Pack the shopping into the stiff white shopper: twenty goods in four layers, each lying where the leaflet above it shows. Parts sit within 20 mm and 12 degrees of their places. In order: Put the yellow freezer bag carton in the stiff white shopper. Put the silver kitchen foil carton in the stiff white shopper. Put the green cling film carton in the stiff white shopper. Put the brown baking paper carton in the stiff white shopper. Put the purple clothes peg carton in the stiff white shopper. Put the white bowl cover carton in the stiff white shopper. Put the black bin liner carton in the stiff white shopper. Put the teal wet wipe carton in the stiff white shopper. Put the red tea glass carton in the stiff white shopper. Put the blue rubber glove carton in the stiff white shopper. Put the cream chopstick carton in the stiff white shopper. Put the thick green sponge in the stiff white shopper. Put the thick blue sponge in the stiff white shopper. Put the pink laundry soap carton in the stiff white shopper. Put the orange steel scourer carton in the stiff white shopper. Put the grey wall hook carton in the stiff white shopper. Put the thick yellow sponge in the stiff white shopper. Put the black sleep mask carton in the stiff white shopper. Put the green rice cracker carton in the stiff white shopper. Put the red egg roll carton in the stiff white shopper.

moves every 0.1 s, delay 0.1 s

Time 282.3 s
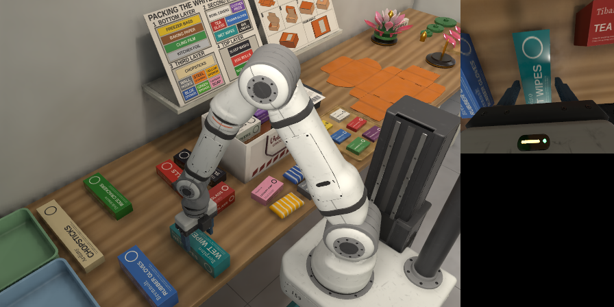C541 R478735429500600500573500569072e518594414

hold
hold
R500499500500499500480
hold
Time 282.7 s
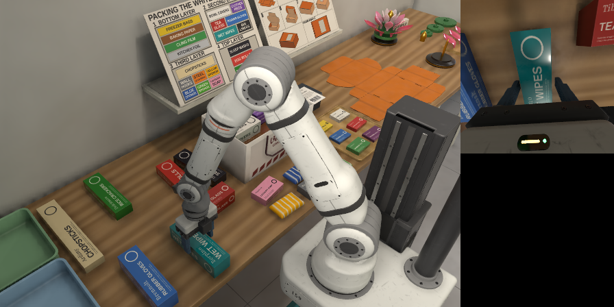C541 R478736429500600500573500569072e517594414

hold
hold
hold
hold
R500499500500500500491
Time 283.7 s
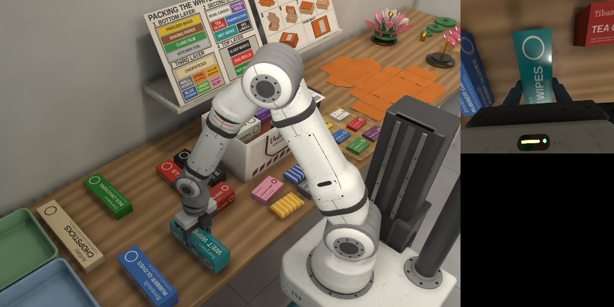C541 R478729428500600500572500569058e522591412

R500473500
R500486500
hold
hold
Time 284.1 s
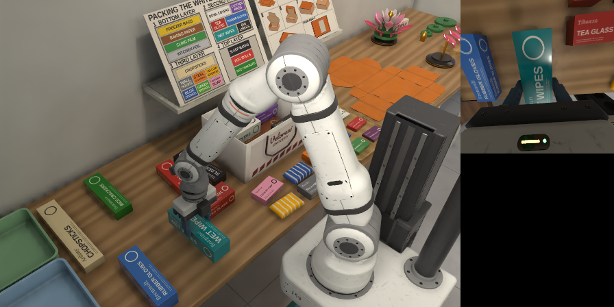C541 R478718429500600500572500569058e532586409

hold
hold
R503492507500504500500
R506484516500508500500
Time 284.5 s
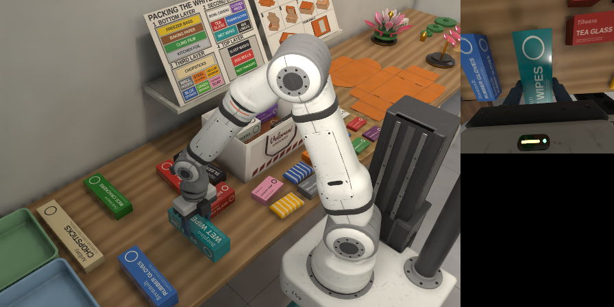C541 R478718428500600500572500569058e532586409

R511472528500514500500
R514465536500518500500
R516460540500520500500
R516460541500521500500
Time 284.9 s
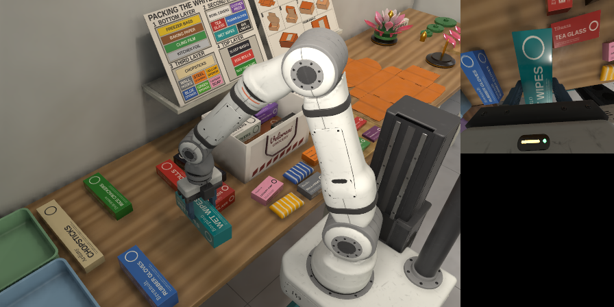C541 R482708438500600499583500556058e540583410

R516462542501521500500
R517464543501521499500
R518468544500521499500
R518471545500521500500
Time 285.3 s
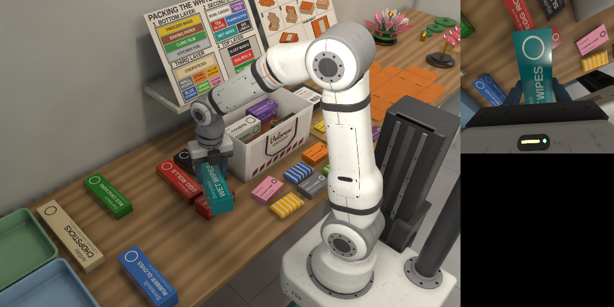C541 R489693455500600499595500530058e549580410

R517475546500521500500
R518478546500521500500
R518482547500521499500
R519486548500521499500
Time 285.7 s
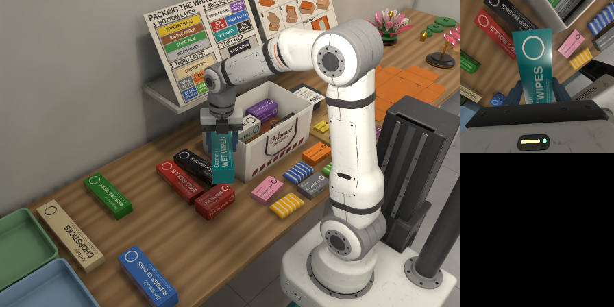C541 R496683473499600498600501501058e552581413

R519490548501521499500
R519493548501521500500
R519497549501520500500
R520500550500520500500
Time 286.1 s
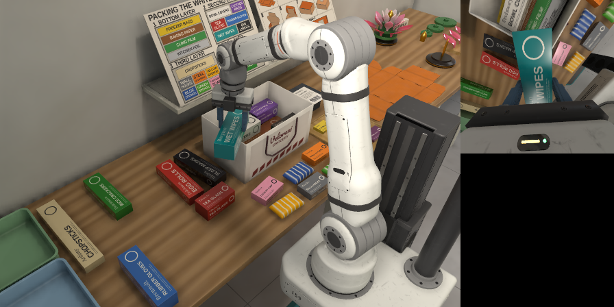C541 R504678492500600499596500472058e551583422

R520504551500521500500
R521507551500521500500
R521511551500521500500
R520513550500520500500
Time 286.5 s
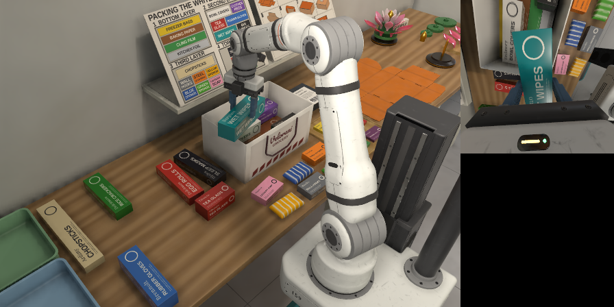C541 R513680515499600498582500442058e550590439

R516512541501516500500
R511509529501511500500
R506504515501506500500
R502501507
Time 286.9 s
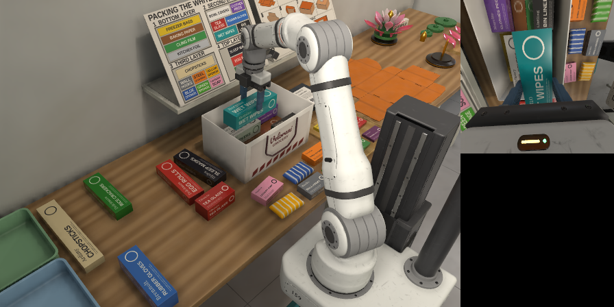C541 R519685529498600498569500428058e550595448

hold
R500500500500500500500
hold
hold
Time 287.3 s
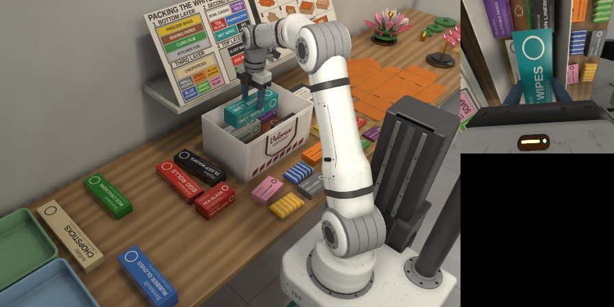C541 R520685531498600499568500426058e550596449

hold
R500508498
R500520497
R500536498
R499546499
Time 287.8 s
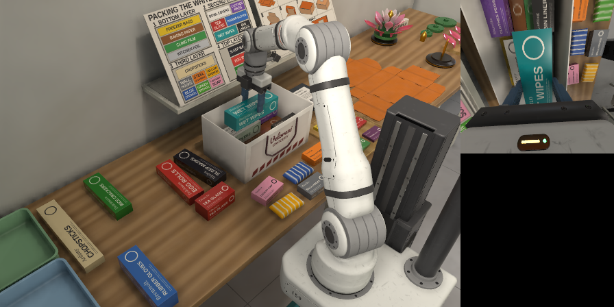C541 R520691530498600499567500426058e549597451

R500549499
R500545499
R500537500
R498529501
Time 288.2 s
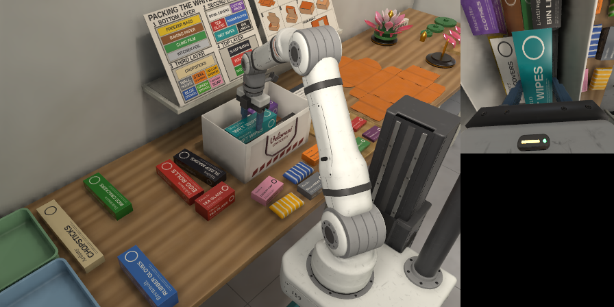C541 R520708530498600499567500426058e547601456

R491516508
R485506515
R483501518
R485500517
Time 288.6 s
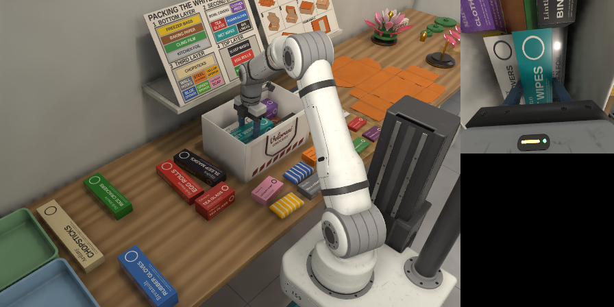C541 R516717534499600499567500426058e544608463

R490499511
hold
R507498492500500500500
R517498482499499499500
